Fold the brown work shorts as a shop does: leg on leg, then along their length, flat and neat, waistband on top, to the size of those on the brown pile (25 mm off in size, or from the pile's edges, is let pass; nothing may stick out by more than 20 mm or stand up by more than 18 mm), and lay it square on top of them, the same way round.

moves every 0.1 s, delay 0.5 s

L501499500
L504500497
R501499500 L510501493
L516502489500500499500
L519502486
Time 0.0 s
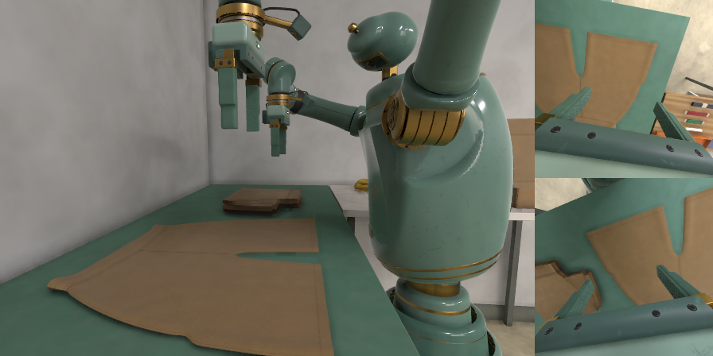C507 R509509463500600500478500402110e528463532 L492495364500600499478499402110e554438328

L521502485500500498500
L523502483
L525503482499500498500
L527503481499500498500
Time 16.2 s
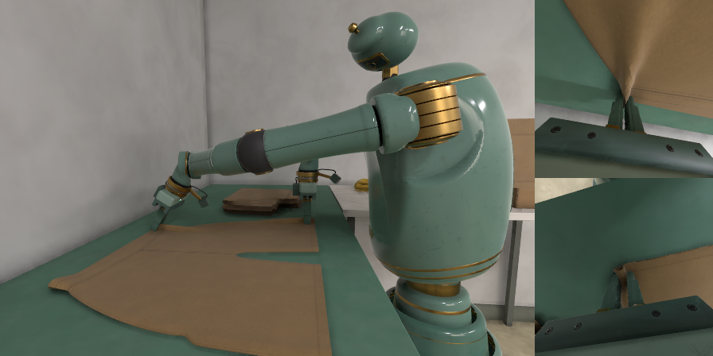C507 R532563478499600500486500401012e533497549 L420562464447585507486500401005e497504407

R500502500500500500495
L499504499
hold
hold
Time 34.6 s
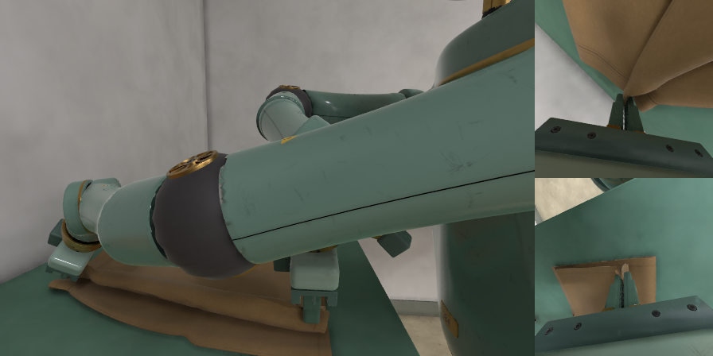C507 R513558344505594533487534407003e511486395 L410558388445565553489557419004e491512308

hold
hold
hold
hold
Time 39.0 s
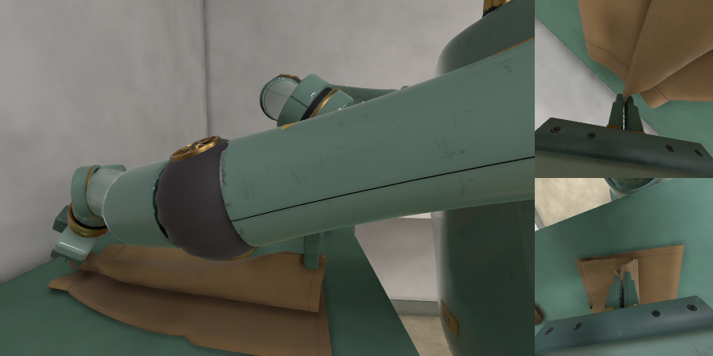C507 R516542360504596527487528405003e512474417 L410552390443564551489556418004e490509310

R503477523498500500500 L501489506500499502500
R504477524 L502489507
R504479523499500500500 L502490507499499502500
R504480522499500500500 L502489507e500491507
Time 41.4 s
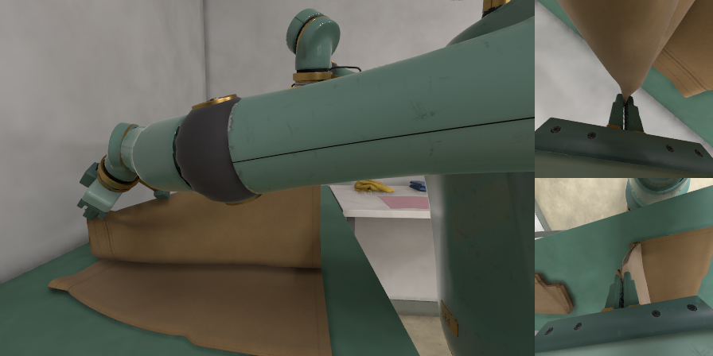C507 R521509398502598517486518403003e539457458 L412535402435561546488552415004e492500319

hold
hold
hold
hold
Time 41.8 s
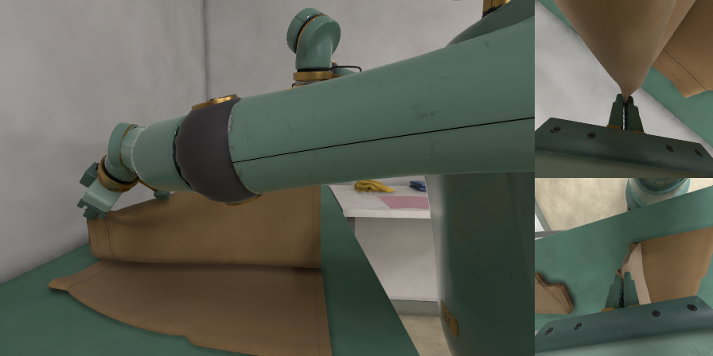C507 R522509398502598517486518403003e539457458 L412535402435561546488552415004e492500319

hold
R501498506 L501498501
R502496513 L501497502
R502495516 L501496503500499501500
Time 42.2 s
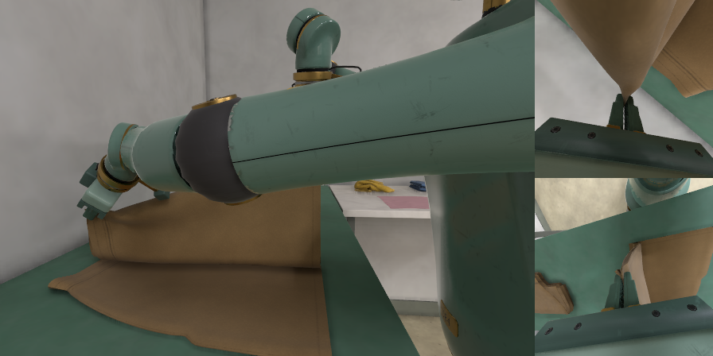C507 R522509398502598517486517403003e539457458 L412535402435561546488552415004e492500319

R502496515 L502496502
R501497512 L501497501
R501497508 L500498501500500501500
hold
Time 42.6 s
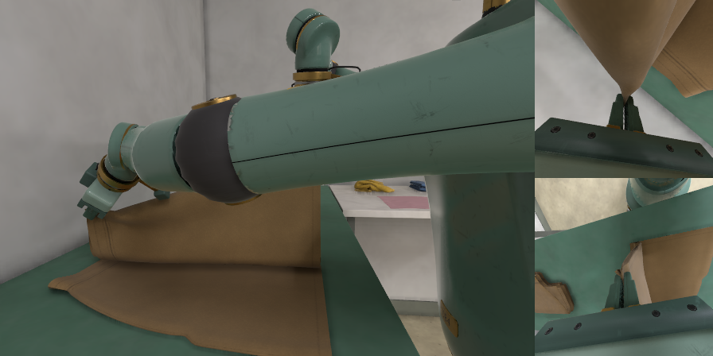C507 R522508401502598517486517402003e542457460 L412535402435561546488552415004e492500319

R501500498 L501500500
R500503492 L500502498
R499504487 L500504497
R499506482 L500505497
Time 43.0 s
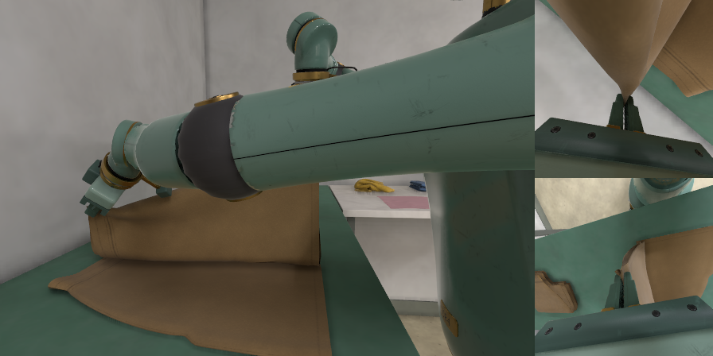C507 R522507406502598517486517402003e547457464 L412534403434560546488552415004e492500320

R499508478500500500500 L500505497
R499510476 L499506495500500499500
R499510475501500500500 L499507495
R498511475 L499507495
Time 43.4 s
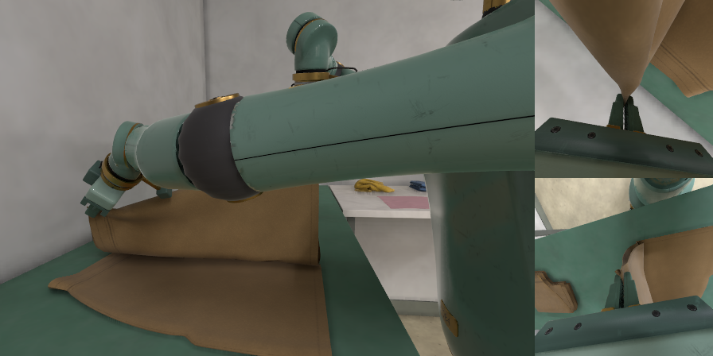C507 R522508404502598518486518403003e545457463 L412535402434560545488551415004e492500320

R498511477 L500507495500501500500
R499512480500500500500 L500507495
R499514481 L500507496500501499500
R499515482501500500500 L499506496501500499500
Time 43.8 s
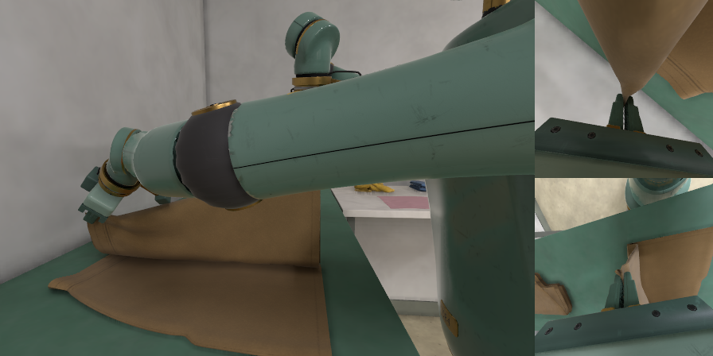C507 R521512393503598519486519403003e535458453 L412538401435561545489551415004e492502318

R499516483 L499506495501500499500
R499517483e486514483 L500506494
R499517484500499500500 L500506495501501499500
R499518484501499500500 L500507495
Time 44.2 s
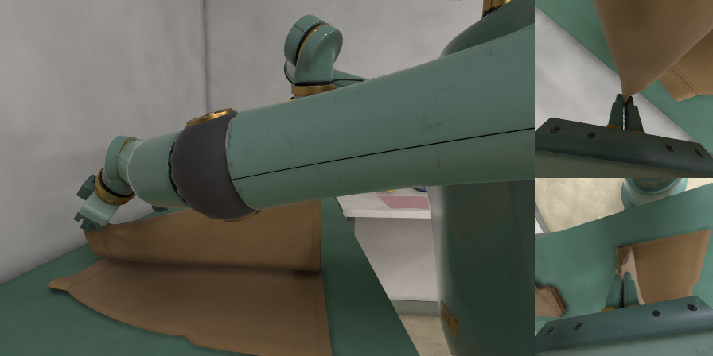C507 R520518384503598520486520403003e527461445 L412541399436561546488551415004e491504316

R499517483501500500500 L499507494
R499517482501500500500 L499507494501501499500
R499516483502500500500 L500506495501501498500
R499516484 L500506495501501498500
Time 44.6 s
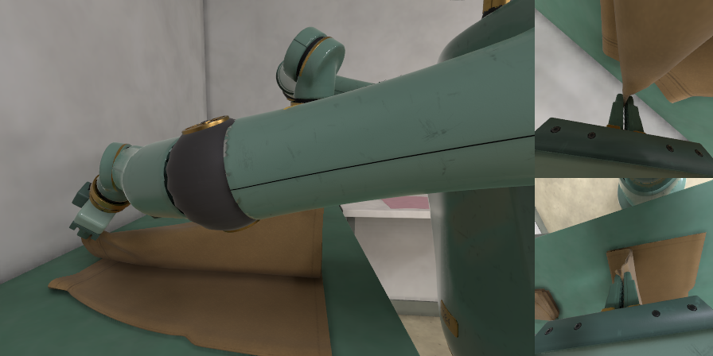C507 R519526377503598521487521403003e521466437 L411544397437562547488552416004e491506314

R499516483502500500500 L500507495502501498500
R499515483502500500500 L499507495
R499515483502500500500 L499506495502501499500
R499514484502500500500 L499506496502501499500
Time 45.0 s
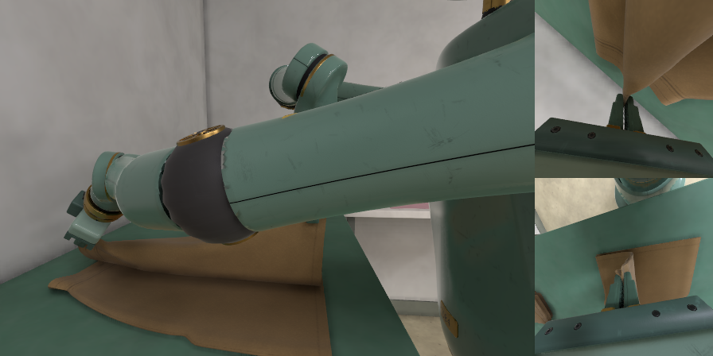C507 R518533370504597524487524404003e516470428 L411548394439562548488554416004e491508312

R499514485 L500506496502501498500
R499514486501500500500 L500506496
R499514486502500500500 L500506496502500499500
R499513486502500500500 L500505496502500499500
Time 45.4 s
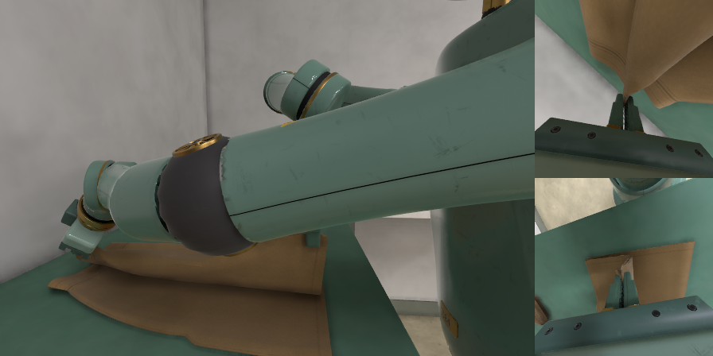C507 R517540362504596527487527405003e513474418 L410551392441563551488556418004e490509310

R500512487502500500500e498512484 L500504496502501499500
R500512488502499500500 L500504497e499499498
R499512488 L500504497501501499500
R499510489501500500500 L500503497
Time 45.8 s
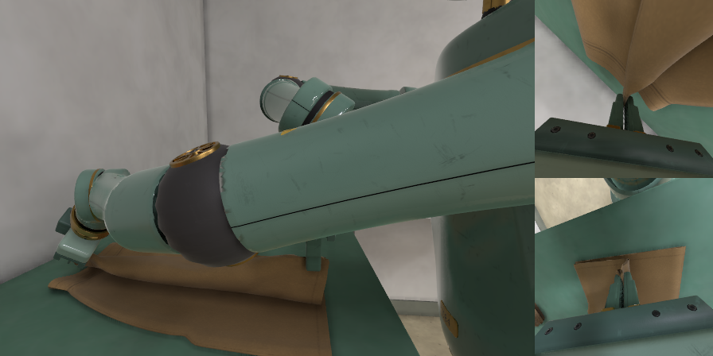C507 R516547356505595529487530406003e511477410 L410554391443563553489558419004e491511309

R500510490502500500500 L500504497502500499500
R500509491 L500504498
R500509491501500500500 L500503498
R500508492501500500500 L500502498501500500500
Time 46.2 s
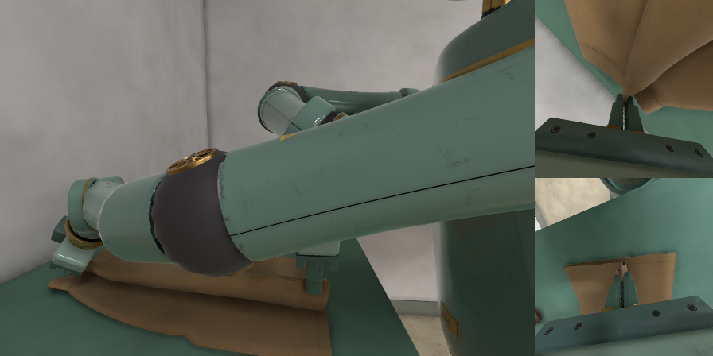C507 R515552351505595532487533406003e510482403 L410556389444563554489559420004e490511308

R500507493501500500500 L500502498
R500503495 L500501499501501500500
R501501498
hold
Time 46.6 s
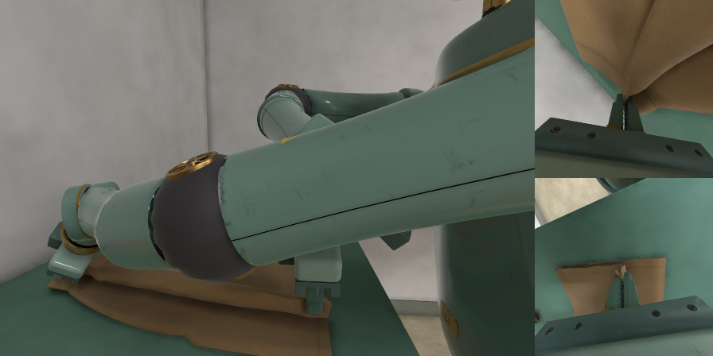C507 R515556347505594534487534407003e511484398 L410558388445562555489561421004e491512307

hold
hold
hold
hold
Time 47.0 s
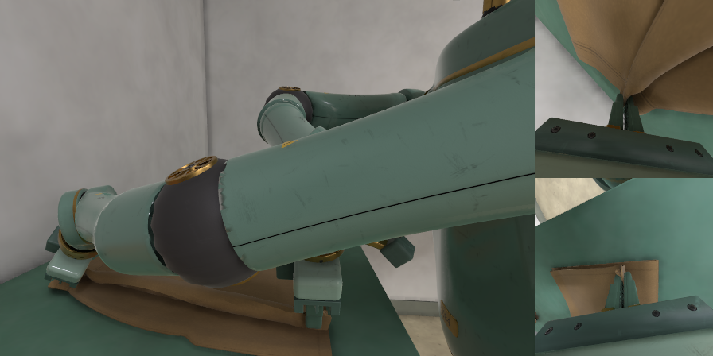C507 R514559345505593535487536407003e511485394 L409559388446562557489561422004e491513307

R501499500500500500515 L500499500500499500514
R501499500500500500508 L500499500500499500508
R501499500 L501500500500500500500
L501500500500500500497
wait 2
R500500500500500500508 L501499500500500500511
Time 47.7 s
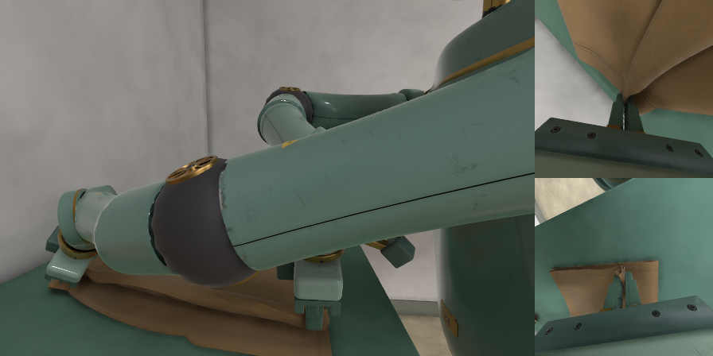C507 R514559345505593535487535407018e511485394 L409559388446562556489561422016e491513307

hold
L500499500
R501499500
hold
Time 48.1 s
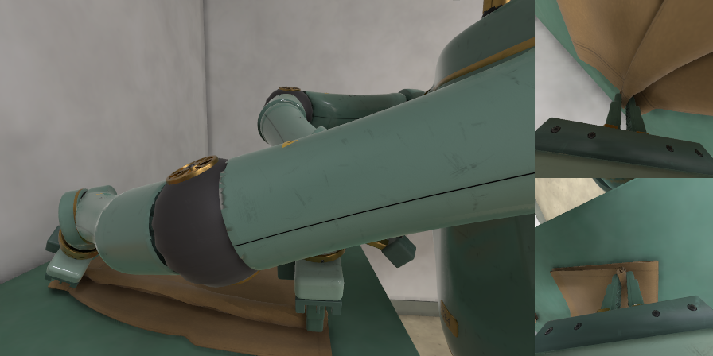C507 R515559345505593535487535407012e511485395 L409559388445562556489561422009e491513307

hold
hold
hold
hold
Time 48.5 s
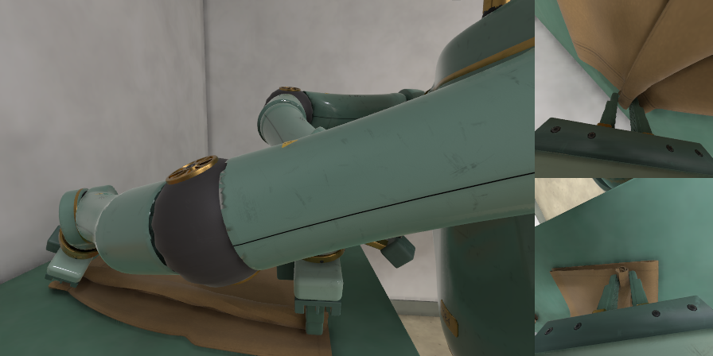C507 R514559345505593535487535407020e511486395 L409559388446562556489561422020e491513307

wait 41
R501500500500500500506 L501499500500500500505
hold
hold
R500499500
R500499499 L500500499
R500499497499500500500 L500500497
R500500494497500500500 L500500494
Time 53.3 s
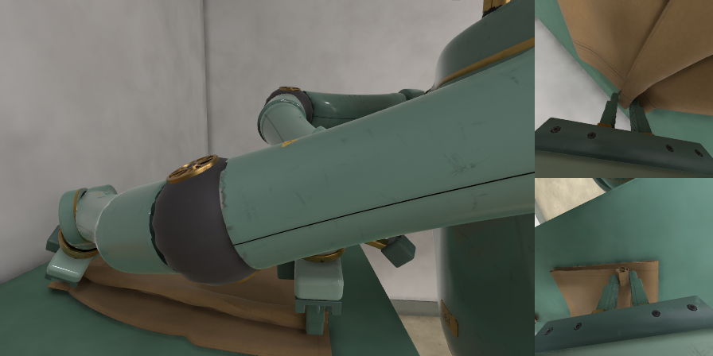C507 R515559345505593535487535407026e511485395 L409559388446562556489561422024e491513307

R499500492496500500500 L500500492499500500500
R499500491496500501500 L499500490
R499499489495500501500 L499499489499500500500
R499499488494500501500 L499499487498500500500
R498499487494501501500 L500499486
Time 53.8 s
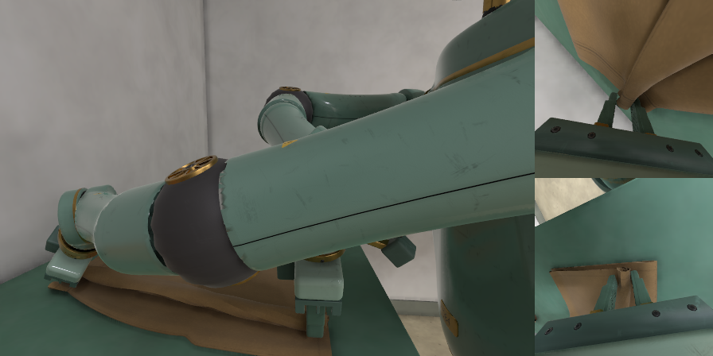C507 R514559344505594533487534407026e511486394 L409559387446562556489561422025e491513306

R498499486493500501500 L500498485498500500500
R498498486493500501500 L500498485498500500500
R498497486493500501500 L499497485498500501500
R498496487494500501500 L500496485497500501500
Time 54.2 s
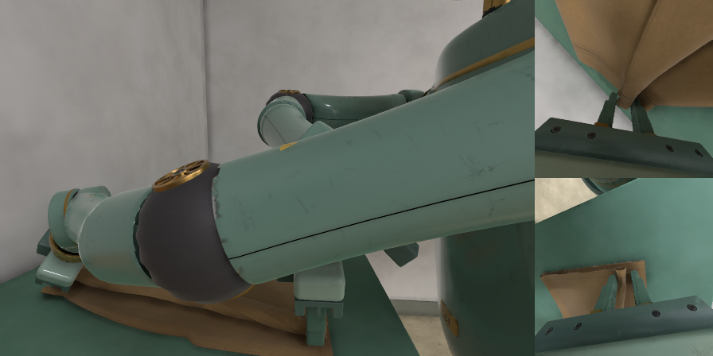C507 R514559339504596527487527405026e511487395 L409559382446563555489560420025e490514301

R498495487494500501500e500506501 L501495486497500500500
R498494488494500500500 L500494486498500500500
R498494489495500500500 L500494488498500500500
R498495491496500501500 L500495489498500500500
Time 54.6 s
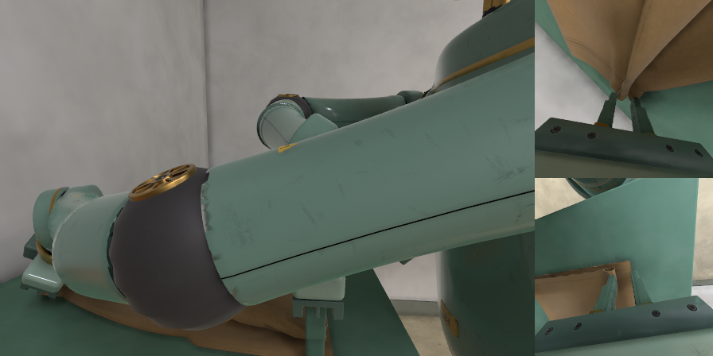C507 R512558333502599517486517402026e511489395 L408558375445564553489557419025e489514295

R499496492496500501500 L501495491498500500500
L500497495
R500499499
hold
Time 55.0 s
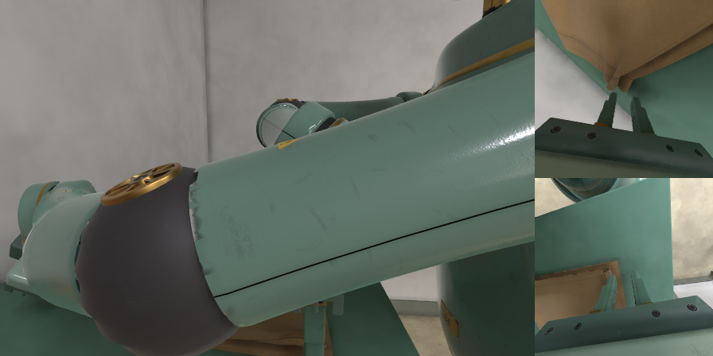C507 R511556328502600509486509401026e511490395 L408556369445566551489554417025e488513289

L501499500
R501499500500500500497 L501499500500500500503
R501499502500500500507 L501498502
R502498504499500500497 L501498505499500501491
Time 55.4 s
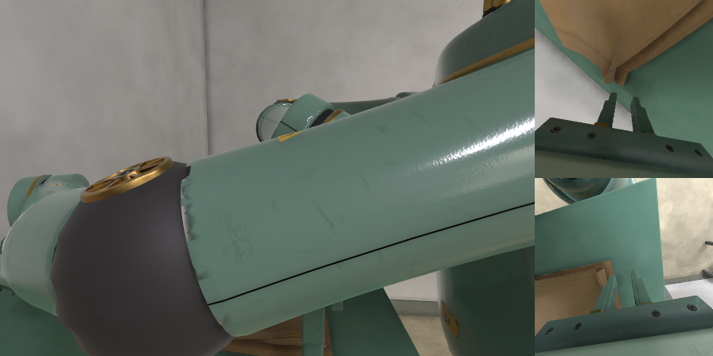C507 R510555326501600505486505401026e511491395 L408555367445567549489553416025e488512287

R502498506498500500500 L501497507498500501500
R502498507498500500495 L502497508498500501495
R502498507498500501500 L502497509498500501500e498494507
R502498507498500501495 L502497509498499501495
R502498509498500500500 L501496510497499501500
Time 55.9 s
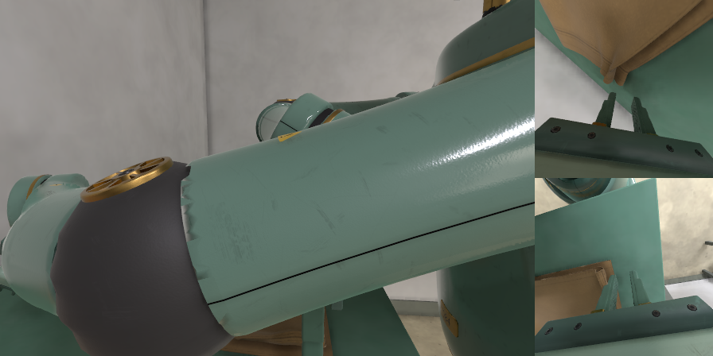C507 R511555327501600505486505401023e511491396 L408555368445567549489553416026e488512288

R503498509498500500500 L501497510497500501500
R503499509498500500500 L501498510497500502500
R503499510498499500491 L502498511497500502491
R503499511498499500500 L502499512497500501500
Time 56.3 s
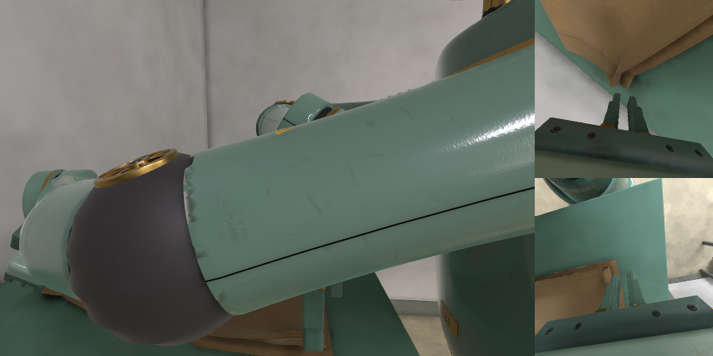C507 R511554329500600502486502401014e510491400 L408554371444568548488550414014e487511290

R503500512498500500500 L502499514497500501500
R503501513 L502500514
R503501514 L502501515498499501500
R504502514 L501501516497500501500
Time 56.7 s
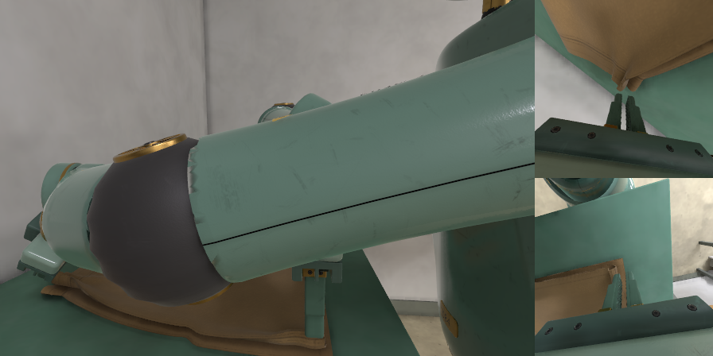C507 R512553333500600499486499401000e510492407 L409553375442568544488546412000e487509297

R504503514 L502502516497500500500
R503504513 L502503514498500500500
R503505511 L501503511498500501500
R502508507e502508507 L501505508
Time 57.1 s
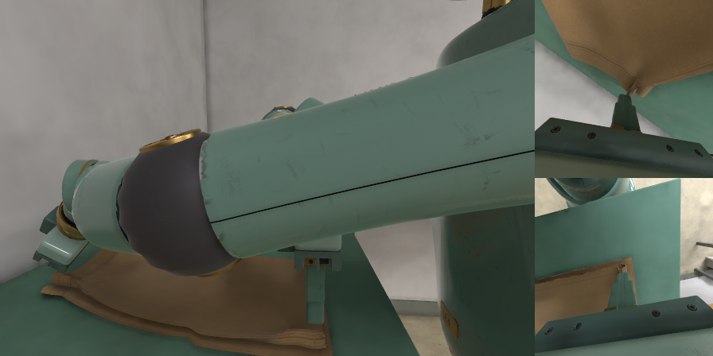C507 R513554339500600496486496401000e511492413 L410553381441569542487543411000e489508304

R501510505 L501507506499500500500
R501511503 L501508503
R501511501 L501508501
R500507497 L500505497
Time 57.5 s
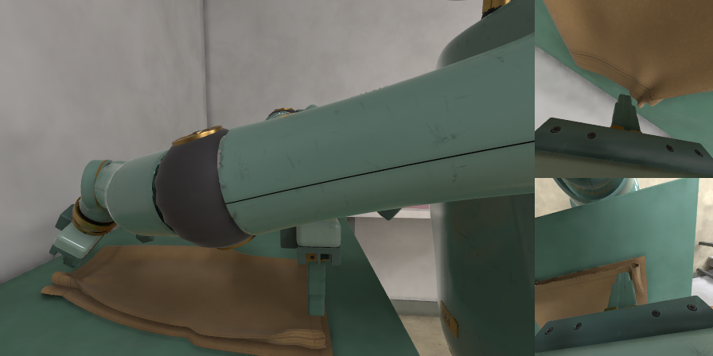C507 R515555345500600496486496401000e511493419 L410555388441571539487539409000e491507314

R500502492 L500502493
R499500488 L499500489
R499500487 L499500488
R499500488 L499499489
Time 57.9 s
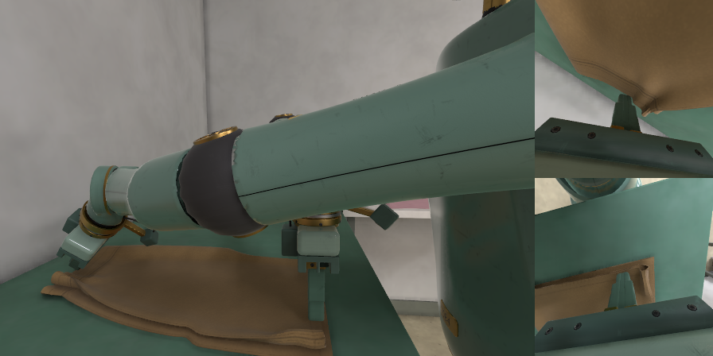C507 R515559347500600497486497401000e512496420 L410557390441571538487538408000e493507317

R500500489 L499499491
R500499490 L500500493
R499499492 L500500494
R499499493 L500499495
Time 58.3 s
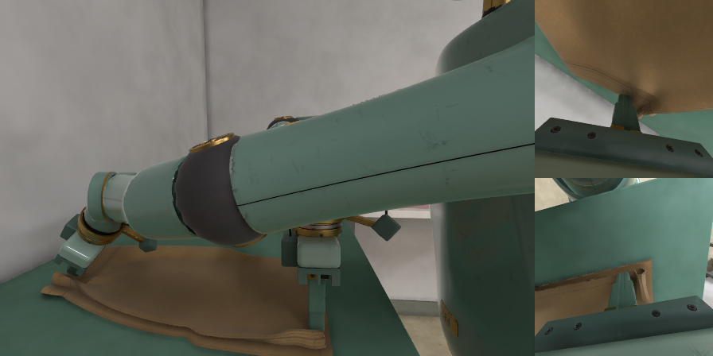C507 R515561343500600497486497401000e511497416 L410559387440571538487538408000e492509313

R500500494 L500499495
R500500496
hold
hold
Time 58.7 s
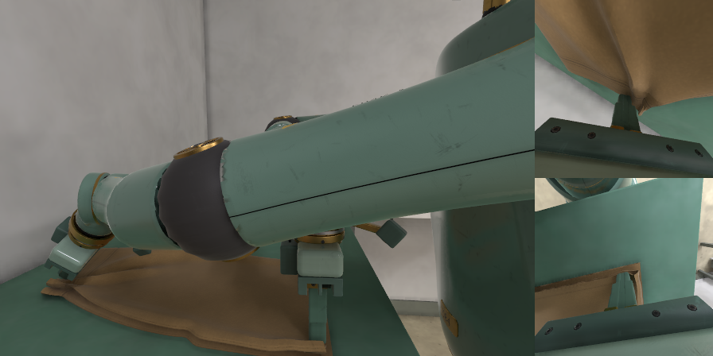C507 R514561339500600497486497401000e511497411 L409559383440571538487538408000e490510309

hold
hold
L500501500
R501502500 L500503500
